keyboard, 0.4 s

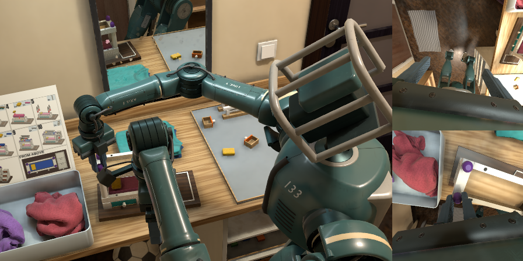R -297 1005 1015, 0 100 0, 76 0 65, 18. L -92 771 638, 0 100 0, -6 0 100, 110. Base. Camera 1205, -1 65 76, 100 1 0

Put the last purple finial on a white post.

R> f9 x9
